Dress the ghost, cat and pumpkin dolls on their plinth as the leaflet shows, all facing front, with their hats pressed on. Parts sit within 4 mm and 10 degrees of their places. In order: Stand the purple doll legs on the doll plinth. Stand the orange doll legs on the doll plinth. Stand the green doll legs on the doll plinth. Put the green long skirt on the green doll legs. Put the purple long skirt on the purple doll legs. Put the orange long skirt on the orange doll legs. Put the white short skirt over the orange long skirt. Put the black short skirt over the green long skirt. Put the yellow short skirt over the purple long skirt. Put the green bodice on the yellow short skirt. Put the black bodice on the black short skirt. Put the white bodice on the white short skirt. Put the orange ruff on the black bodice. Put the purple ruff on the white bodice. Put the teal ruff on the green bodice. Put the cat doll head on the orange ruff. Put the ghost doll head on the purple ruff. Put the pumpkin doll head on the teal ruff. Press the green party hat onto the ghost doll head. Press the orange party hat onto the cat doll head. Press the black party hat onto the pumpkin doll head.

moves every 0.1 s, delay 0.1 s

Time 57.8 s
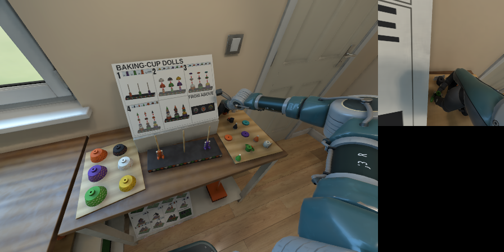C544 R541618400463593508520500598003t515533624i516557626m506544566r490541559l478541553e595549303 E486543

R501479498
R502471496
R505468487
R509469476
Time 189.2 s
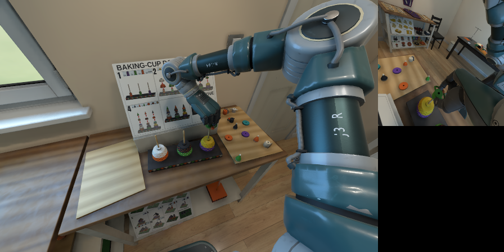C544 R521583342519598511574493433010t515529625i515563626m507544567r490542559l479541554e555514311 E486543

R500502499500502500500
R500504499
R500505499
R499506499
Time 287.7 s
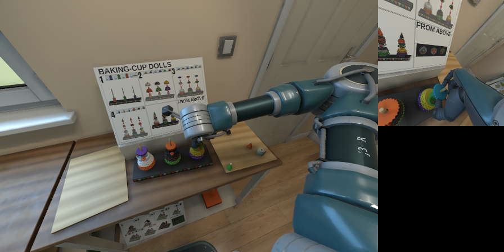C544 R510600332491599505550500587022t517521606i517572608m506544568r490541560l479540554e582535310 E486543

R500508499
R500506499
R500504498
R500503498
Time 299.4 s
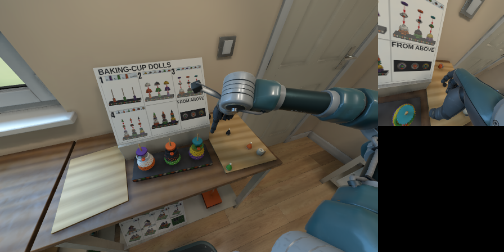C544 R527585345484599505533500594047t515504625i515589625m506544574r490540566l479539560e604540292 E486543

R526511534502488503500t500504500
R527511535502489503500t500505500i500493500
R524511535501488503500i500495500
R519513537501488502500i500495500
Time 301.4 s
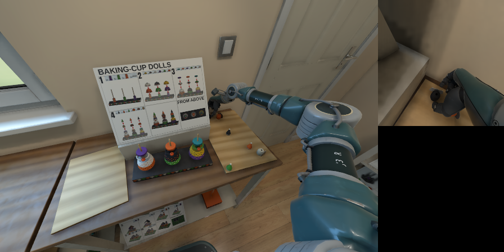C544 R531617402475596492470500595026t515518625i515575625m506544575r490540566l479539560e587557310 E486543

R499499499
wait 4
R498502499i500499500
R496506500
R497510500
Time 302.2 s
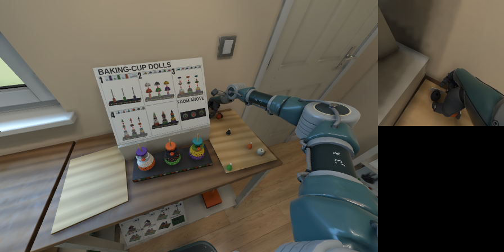C544 R531618402475596492470500595026t515518625i515575625m506544575r490540566l479539560e587557310 E486543

R498511500e496503503
R499509499
R499507498
hold
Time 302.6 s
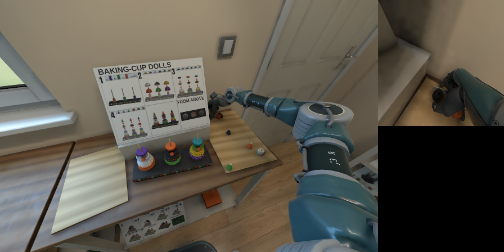C544 R530623403475596492470500595026t515518625i515575625m506544575r490540566l479539560e586558311 E486543

R500501498
hold
Rt500505500i500496500
R499499499
Rt500505500i500496500
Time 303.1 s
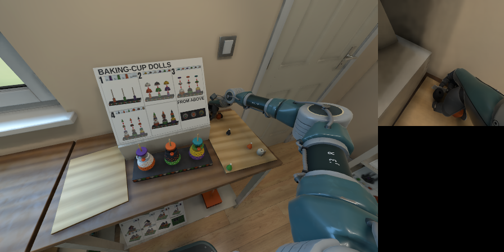C544 R531624403475596492470500595022t515521625i515573625m506544575r490540566l479539560e586558311 E486543

Rt500505500i500496500
Rt500505500i500496500
Rt500505500i500496500
Rt500501500i499500500
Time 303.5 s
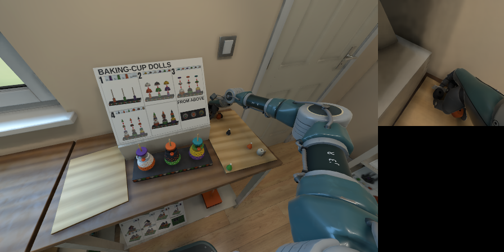C544 R530624403475596492470500595015t515526625i515569625m506544575r490540566l479539560e586559311 E486543

Rt500505499i500496499m500500499r500500499l500500499
Rt500506498i501494499m500500497r500500497l500500497
Rt500507499i501493499l501500497
Rt500506499m500500497r500500497
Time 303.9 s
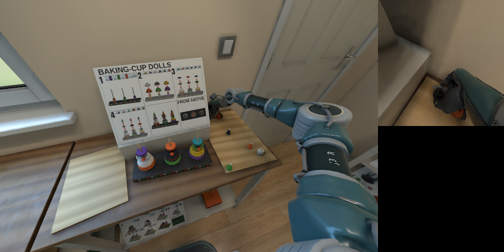C544 R530624403475596492470500595014t515527624i515568625m506544573r490540564l479539558e586559311 E486543

Rm500500497r500500497l500500498
Rm500500497l500500498
Rm500500497r499501498l500501498
hold
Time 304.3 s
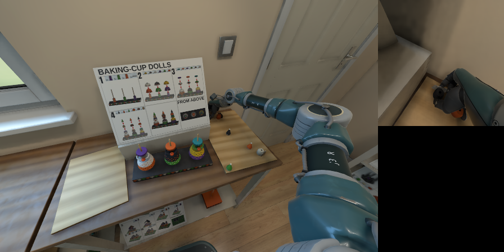C544 R530624403475596492470500595014t515527625i515568626m507544568r490541561l479539555e586559311 E486543

hold
R500493498
R501485497m500500499r500501499l500501499
R503473495501501500500
R507464490501504500500
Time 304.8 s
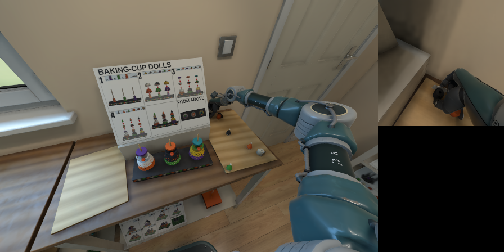C544 R531620402475596492470500595014t515527625i515568626m507544567r490542560l478541554e587557310 E486543

R516460480500509500500
R524464470499514500500
R524471466500518501500
R520478467500519500500
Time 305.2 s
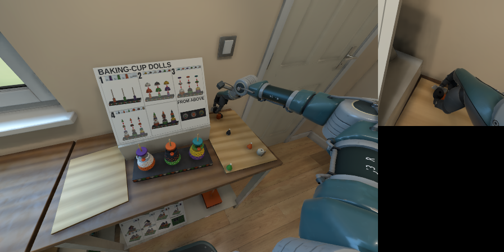C544 R539604393474596496486500599014t515527625i515568626m507544567r490542559l478541554e597550302 E486543

R515484470499519500500
R512487472499519500500
R511489472499519500500e513498481
R511489472499519500500
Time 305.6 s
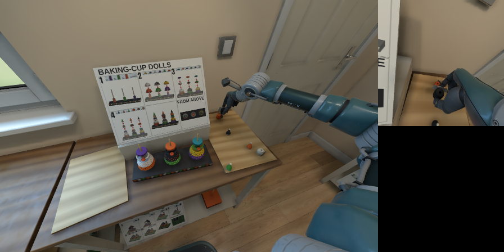C544 R546597381473596504514499599014t515527625i515568626m507544567r490542559l478541554e607548290 E486543

R509490473499519500500
R506491474500519499500
R502492476500519499500
R499493477499520500500
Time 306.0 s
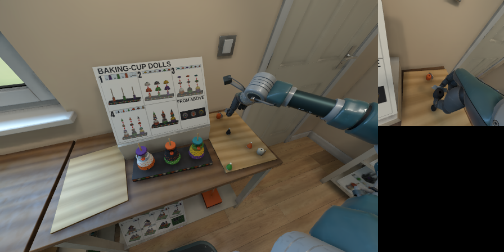C544 R549593371475596512541499591014t515527625i515568626m507544567r490542559l478541554e611548284 E486543

R497493479499520500500
R497492479499519500500
R497492479499519499500
R497492479499519499500
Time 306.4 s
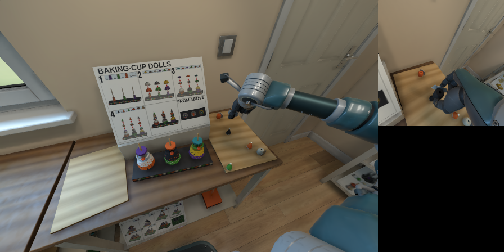C544 R549589362479596519566500575014t515527625i515568626m507544567r490542559l478541554e610546285 E486543

R497492479499519500500
R497492480499519500500e492488509
R495492481499519500500
R492493482499520499500
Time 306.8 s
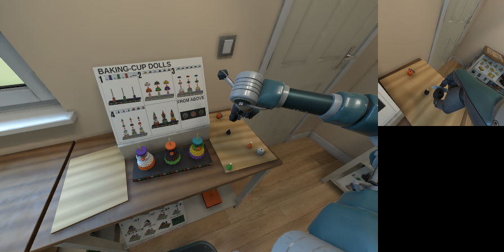C544 R549586354485596524584500554014t515527625i515568626m507544567r490542559l478541554e607543288 E486543

R487495484499520499500
R482496486499519500500e477482521
R481496487499519500500e474475519
R482495488499519500500e472470515
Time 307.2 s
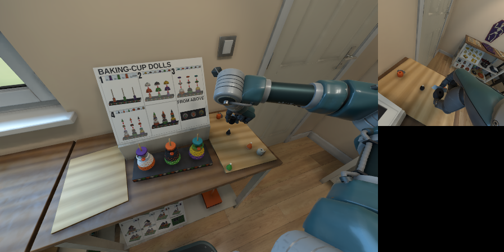C544 R544585348492596527596500528014t515527625i515568626m507544567r490542559l478541554e600537296 E486543

R482494488499519500500e470469512
R482493487499519500500e469469510
R481493487500519500500e468469507
R481494488500520500500e467471505
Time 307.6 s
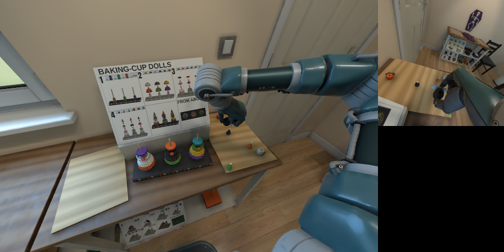C544 R537582343500596527600500499013t515527625i515568626m507544567r490542559l478541554e587523301 E486543

R482495488499520500500e471480506
R482494488499519500500e474488507
R481495490500519500500e472485505
R479496491500519500500e471485504
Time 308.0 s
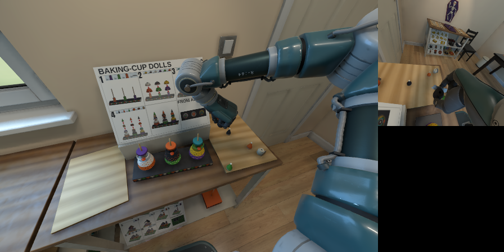C544 R530580339508596526596500471013t515527625i515568626m507544567r490542559l478541554e574513304 E486543

R478497492500519500500e473491506
R478499492500519500500
R478500493500519501500
R478499493500519501500
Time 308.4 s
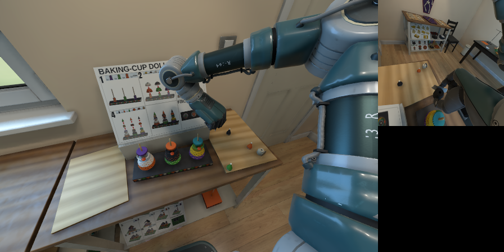C544 R521579335515596523583500444013t515527625i515568626m507544567r490542559l478541554e562509306 E486543

R478499494500519500500
R477498494500519500500
R477498493500519501500
R476499493500519501500
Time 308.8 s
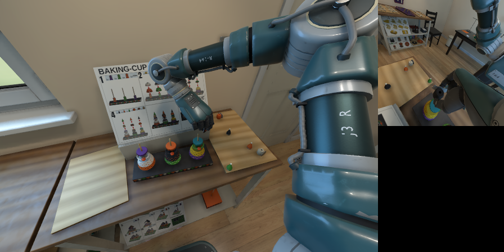C544 R512579333521596518564500423013t515527625i515568626m507544567r490542559l478541554e553510309 E486543

R474500494500519500500e479501504
R472501494500519500500e478503504
R473501495500518500500e484508507
R477501496500515501500e488510507
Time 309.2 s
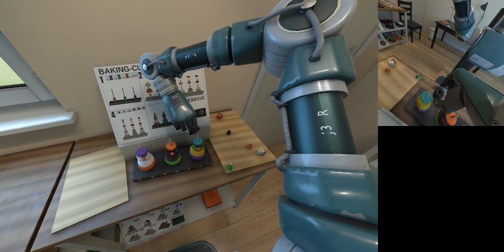C544 R501579330525596511540500408013t515527625i515568626m507544567r490542559l478541554e544510311 E486543

R487500497500509501500
R495500497
R499499498500501500500
hold
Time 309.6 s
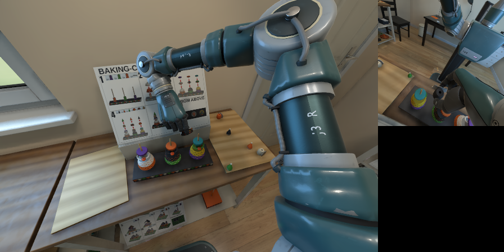C544 R496579329525596508529500404013t515527625i515568626m507544567r490542559l478541554e541513312 E486543

R498500499
R491500497500505500500
R482501495500510500500
R477503494500511500500
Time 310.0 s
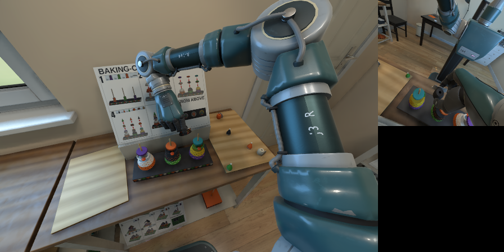C544 R494579329526596506524500403013t515527625i515568626m507544567r490542559l478541554e540513313 E486543

R476504494500510500500
R479504494500508500500e489509505
R483505494500505500500e493512507
R490506496e497511506
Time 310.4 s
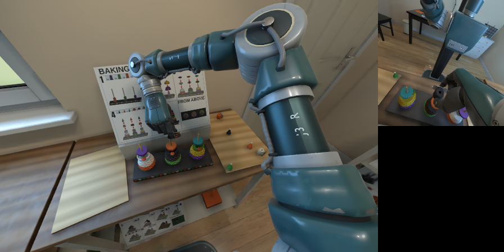C544 R485581327527596503511500401013t515527625i515568626m507544567r490542559l478541554e535515314 E486543

R496506498
hold
hold
hold
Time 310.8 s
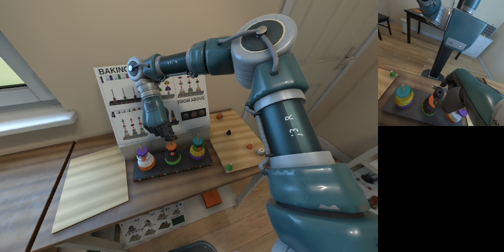C544 R483583326527596502510500400013t515527625i515568626m507544567r490542559l478541554e534518316 E486543

hold
R499500499
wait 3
R498500498500501500500
hold
R497501498501501499500
R497501498501501499500
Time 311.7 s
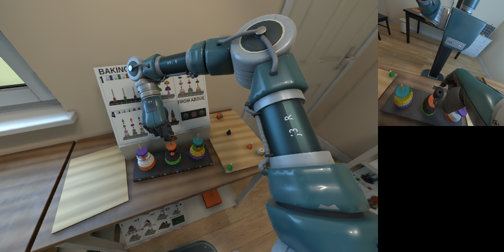C544 R482583326527596502509500400013t515527625i515568626m507544567r490542559l478541554e533519316 E486543

R497501498500501500500
hold
hold
hold
hold
